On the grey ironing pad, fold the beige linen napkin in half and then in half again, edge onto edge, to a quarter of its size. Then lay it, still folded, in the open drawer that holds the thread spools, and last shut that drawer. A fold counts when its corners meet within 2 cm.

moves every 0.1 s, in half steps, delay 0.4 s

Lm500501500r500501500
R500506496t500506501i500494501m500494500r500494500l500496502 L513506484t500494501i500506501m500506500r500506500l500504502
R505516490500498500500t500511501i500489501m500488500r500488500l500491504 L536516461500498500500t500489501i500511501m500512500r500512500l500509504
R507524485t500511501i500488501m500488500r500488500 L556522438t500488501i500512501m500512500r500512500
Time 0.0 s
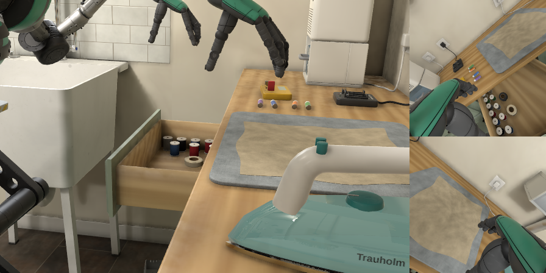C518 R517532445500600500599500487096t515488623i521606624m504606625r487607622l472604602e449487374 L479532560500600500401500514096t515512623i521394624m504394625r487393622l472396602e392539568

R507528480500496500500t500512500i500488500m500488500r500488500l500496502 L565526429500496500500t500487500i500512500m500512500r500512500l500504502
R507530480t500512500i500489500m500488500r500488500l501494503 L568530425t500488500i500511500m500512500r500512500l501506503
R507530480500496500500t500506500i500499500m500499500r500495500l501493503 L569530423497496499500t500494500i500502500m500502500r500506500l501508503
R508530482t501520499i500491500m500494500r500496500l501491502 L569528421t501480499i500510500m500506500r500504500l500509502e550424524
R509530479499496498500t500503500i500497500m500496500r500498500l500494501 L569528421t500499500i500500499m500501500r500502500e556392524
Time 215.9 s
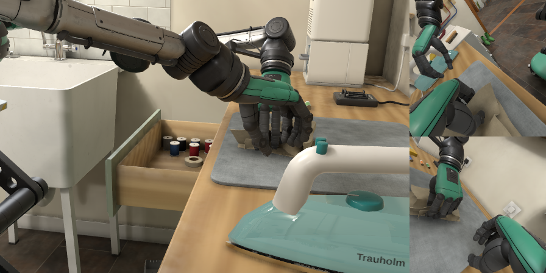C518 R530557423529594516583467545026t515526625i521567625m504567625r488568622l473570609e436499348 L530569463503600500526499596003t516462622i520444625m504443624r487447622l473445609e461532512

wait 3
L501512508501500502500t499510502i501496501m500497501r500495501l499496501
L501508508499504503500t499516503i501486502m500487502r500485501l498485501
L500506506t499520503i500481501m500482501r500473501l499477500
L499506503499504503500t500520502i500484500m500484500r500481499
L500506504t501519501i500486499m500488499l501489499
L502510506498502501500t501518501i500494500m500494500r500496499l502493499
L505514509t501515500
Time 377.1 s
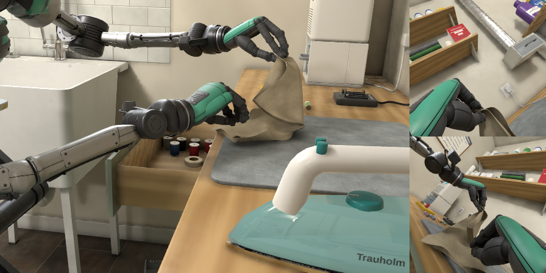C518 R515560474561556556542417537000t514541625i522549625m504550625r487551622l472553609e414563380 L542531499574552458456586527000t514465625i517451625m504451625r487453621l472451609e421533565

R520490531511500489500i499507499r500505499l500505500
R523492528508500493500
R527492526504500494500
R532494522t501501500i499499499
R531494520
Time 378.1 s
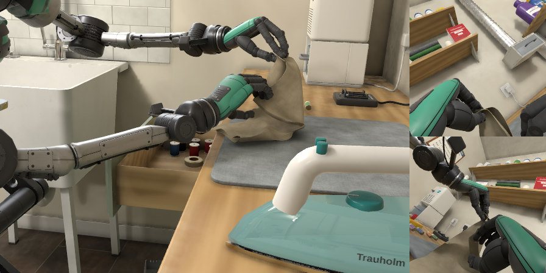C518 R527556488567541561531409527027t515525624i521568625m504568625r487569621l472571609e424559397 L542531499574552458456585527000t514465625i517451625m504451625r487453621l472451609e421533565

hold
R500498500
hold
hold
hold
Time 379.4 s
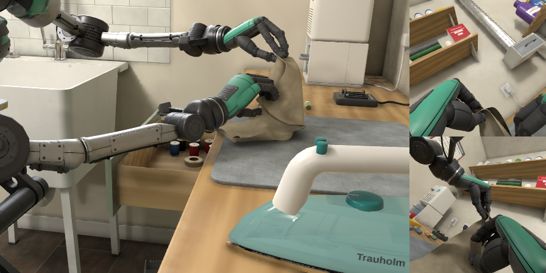C518 R531556490567541561531409528020t515529624i521565625m504563625r487564622l473566610e427556399 L542531499574552458456586527000t514465625i517451625m504451625r487453621l472451609e421533565

R500500500t500503500i500496500m500495500r500495500l500494500
Rt500504500i500496500m500495500r500495500l500494499
Ri500496500m500495500r500495500l500495499
Rt500504500i500496500m500495500r500495500
Rt499504500i500496500m500496499r500496500
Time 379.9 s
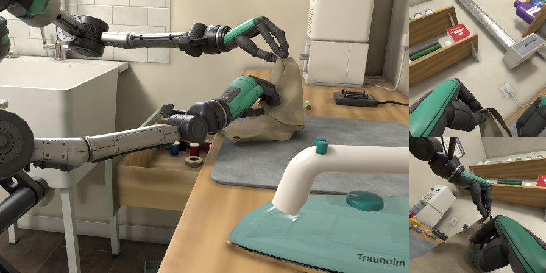C518 R532557490567541561531409527010t515533624i521560625m504556625r487557622l472557610e428555400 L542531499574552458456585527000t514465625i517451625m504451625r487453621l472451609e421533565

Rt499504500i500495500
Rt500505500i500495500m500498500
Rt500506500i500494499
Rt500507499i500494498
Ri500495498m501497498
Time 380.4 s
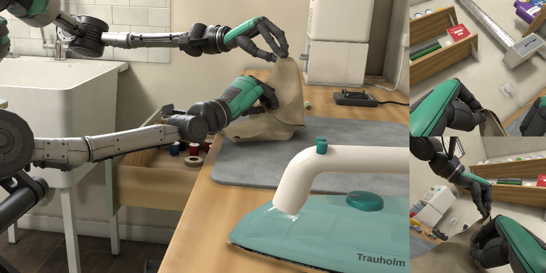C518 R532557490567541561531409527000t515538624i521554625m504549626r487548622l472549609e428555400 L542531499574552458456586527000t514465625i517451625m504451625r487453621l472451609e421533565

Rt500514495i499491497m501495497
Rt501521491i498488495m501493496
Rt502523490i498486495m501492496
hold
hold
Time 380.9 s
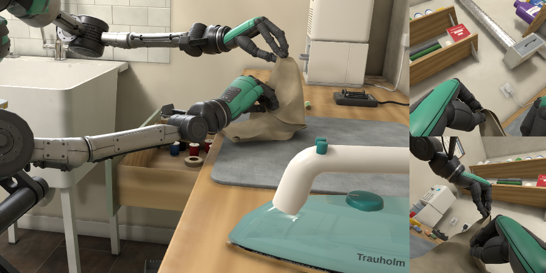C518 R532557490567541561531409527000t516540626i522552626m504549626r487547622l472549609e428555400 L542531499574552458456585527000t514465625i517451625m504451625r487453621l472451609e421533565

hold
R496502489499500503500 L491506499500504500500
R492506478497500503500 L481514501500506500500
R487510471497500503500 L475520501500508500500
R486510469495500504500 L474522499500508500500
R488510468496500506500 L475522497500508500500
R491510469494500507500 L477524496500508500500
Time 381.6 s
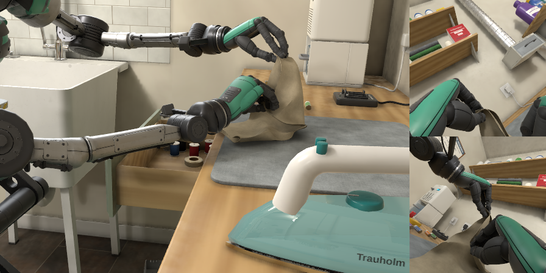C518 R532557489567542561532409528000t516541625i521550626m504548626r487547622l472549609e428556400 L541532499574552457456585528000t514465625i517451625m504451625r487453621l472451609e421533565

R489510472494500507500 L480522497500506500500
R492508478496500506500 L482518498500506500500
R495504487 L489510500
R498502494
hold
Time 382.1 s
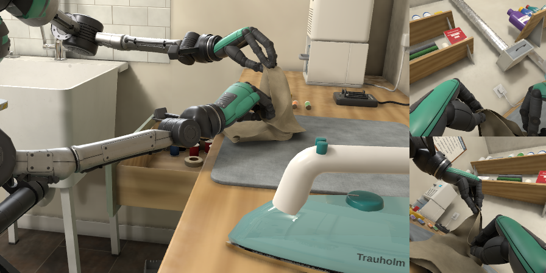C518 R529560481565548559536412532000t516541625i521550626m504548626r487547622l472549609e425558391 L535537498571552452458585531000t514465625i517451625m504451625r487453621l472451609e417533567

hold
hold
R497500493498500501500 L489508500
R493502488498502501500 L479518501
R489504483499502503500 L471524502
R489506481497504503500 L470524500
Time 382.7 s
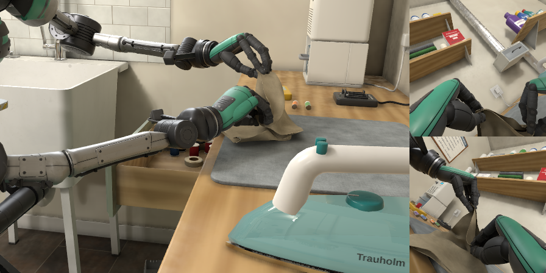C518 R527562478564550558538414533000t516541625i521550626m504548626r487547622l472549609e424558387 L533540498569552450459585532000t514465625i517451625m504451625r487453621l472451609e415533568

R489506481 L470526500
R489508483497504503500 L470528500
R489506483 L473530502
R487506483499504503500 L473530502
R487506482497504503500 L475528501
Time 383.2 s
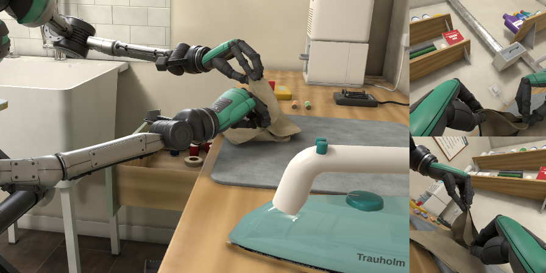C518 R526562476564552557539415534000t516541625i521550626m504548626r487547622l472549609e422560385 L528544498569552450459585532000t514465625i517451625m504451625r487453621l472451609e410535568

R487506483497504503500 L475528501500498500500
R490506485499504503500 L479526501e474522488
R489506489499502503500 L484522502
R495502493498502501500 L490510502
hold
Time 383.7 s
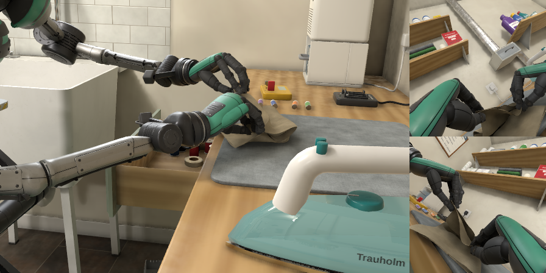C518 R523564471564555553543417534000t516542625i521550626m504548626r487547622l472549609e417562383 L520552498569552450459585532000t514465625i517451625m504451625r487453621l472451609e403539567

hold
R500500500 L500500500
hold
hold
hold
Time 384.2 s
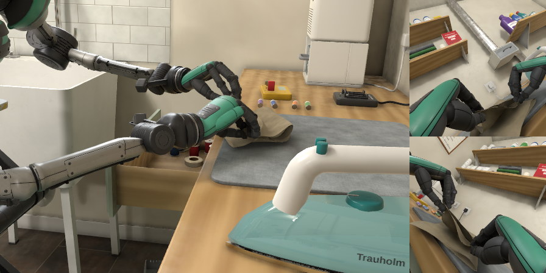C518 R521565468565557551545418535000t516542625i521551626m504548626r487547622l472549609e414564382 L517557498570552450459586532000t514465625i517451625m504451625r487453621l472451609e399542565

R495502498 L494506502492500490500
R492504495499500503500 L490512502487498482500
R489506493 L488516502483498477500
R489506493497500503500 L487514500483498477500
R491508493 L489516500483498477500
R492506495499500503500 L490514502483498478500
L494508502490500485500
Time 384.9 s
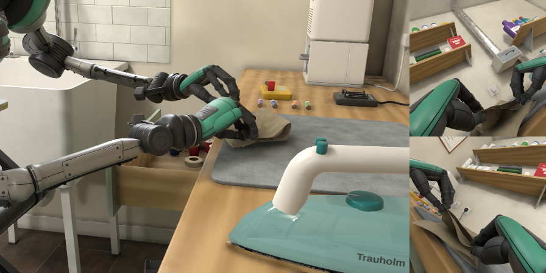C518 R520566468564557551545418535000t516542625i521551626m504548626r487547622l472549609e413564382 L516558498574543448466590526000t514465625i517451625m504451625r487453621l472451609e396547562

R497500499
hold
hold
hold
hold
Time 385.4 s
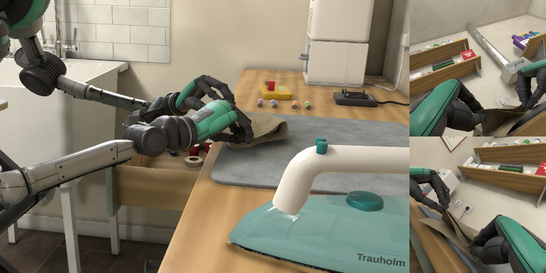C518 R518568466563559550547419536000t516542625i521551626m504548626r487547622l472549609e411565380 L514561498580523444482597515000t514465625i517451625m504451625r487453621l472451609e393557551

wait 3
R499498498t501517493i499491496m500496497r500502500l500502501
R499494498t500500498i500507501m500510500r500508500l498512502
R500492500t499481500i500519501m500523500r499524501l499524501
R500490500t499474500i500524499m500525500r499527501l500524500
R497490499t499477501i500519499m500515499r501517499
R494494496t500484500m500509499r501509499l502509499
R488498490t500486500 L500500500
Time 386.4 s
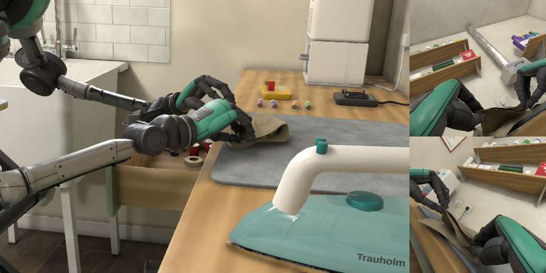C518 R518567466563559550547419536000t516542624i521553626m504551626r487550622l471553610e411565380 L514561498580523444482597515000t514465625i517451625m504451625r487453621l472451609e394557551

R483498483t500486500r500503500
R478498476498500501500t500487500
R477496472497502503500t499488501
R486490469492504512500t499489501e484502487
R499484468484508521500e500498494
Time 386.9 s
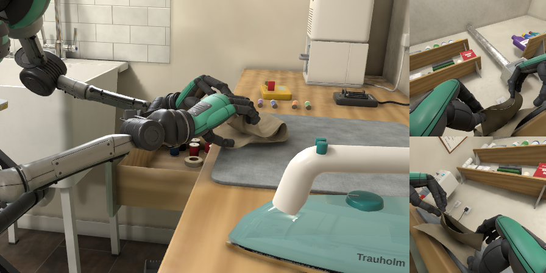C518 R516564465563559550547419536041t516521623i521577626m504577625r487577622l472579610e411565379 L514561499580523444482597515000t514465625i517451625m504452625r487453621l472451609e394557551

R505480468482510526500e520488490
R510480469483512528500t500506500i498495499m500498500r500495500l500496500e535478485
R516486475483514530500t501518498i497490498m500496499r500494500l500494500e544472488
R521494481485516529500t501525497i496485498m500495499e554468495
R524500485485516529500t499500500i496501500m500501500r500504500l500504500e557464498 Lt502474490
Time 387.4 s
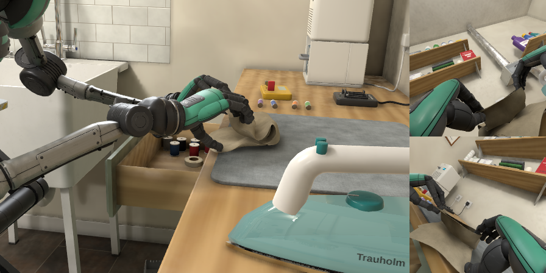C518 R513562459558568544555427540055t515509624i524580626m504578625r487578622l473580610e407565375 L514560498579523443483597515000t514465625i517451625m504452625r487453621l472451609e394557551

R526502484485516529500i495498500e558460500
R528502483486516531500i494497499e558454502
R526502484486518531500i492491499e559450503
R528502483485518529500i491490499e558446506
R529504481485518529500t501499500i491489499e555444511
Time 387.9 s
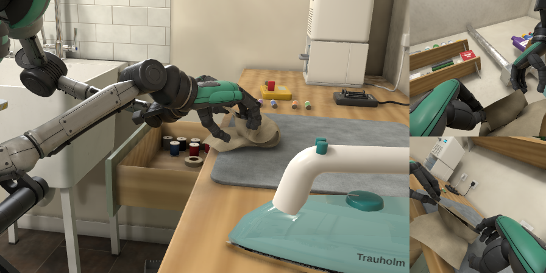C518 R515562456542587527575450544041t515523624i526583626m504576625r487576622l472578610e419558373 L514560497579523443483597514000t517462625i517449625m504452625r487453621l472451609e394557551

R530506478483520530500i490489498e551442517
R528508479483520530500i490490498e549442522
R529508481484520532500i492492498e547440527
R522506490485516529500e542442531
R513502495492510518500i498502501e526462522
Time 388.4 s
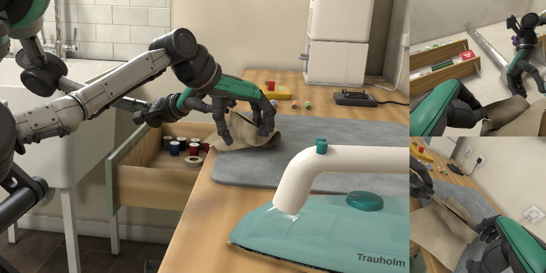C518 R520563455519597513588477541047t515516624i525580626m504577625r487578622l472580610e434545376 L514561497579523443482597515000t522459625i517448626m505455623r487453621l472451609e394558551

Ri499504501e510484509
Ri500505501
R500498500500502500500i503505501
R500500500i504504501
Ri504503500
